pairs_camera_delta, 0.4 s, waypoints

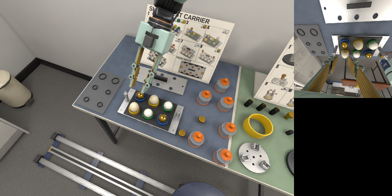R -34 -58 673, -33 84 44, 85 46 -25, 46. Base. Camera 680, 0 -52 -86

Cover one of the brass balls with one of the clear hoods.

position x=+20 y=-69 z=+37 rotation rx=+23.2 ry=+8.3 rz=-11.7 grip=-13
